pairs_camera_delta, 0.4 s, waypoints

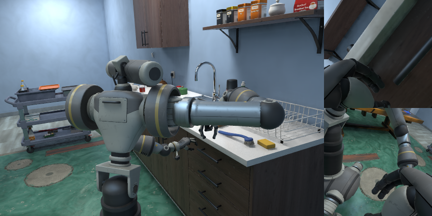R 214 129 1098, -1 100 -6, -89 2 45, 32, tips 13 17 105, 20 61 106, 5 62 105, -8 34 55, -18 33 50. L 197 239 1482, 71 41 56, -53 85 4, 21, tips 13 -24 105, 20 -57 105, 6 -58 105, -8 -34 56, -18 -33 50. Camera 1425, -6 -97 -25

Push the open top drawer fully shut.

R: position x=+0 y=+0 z=+0 thumb thumb_x=+0 thumb_y=+0 thumb_z=+0 index index_x=+0 index_y=+0 index_z=+0 middle middle_x=+0 middle_y=+0 middle_z=+0 ring ring_x=+0 ring_y=+0 ring_z=+0 little little_x=+0 little_y=+0 little_z=+0 | L: position x=-64 y=-13 z=-30 rotation rx=+0.0 ry=+0.1 rz=+0.0 grip=+23 thumb thumb_x=+0 thumb_y=+13 thumb_z=+0 index index_x=+0 index_y=-9 index_z=+0 middle middle_x=+0 middle_y=-9 middle_z=+0 ring ring_x=+0 ring_y=+0 ring_z=-1 little little_x=+0 little_y=+0 little_z=+0
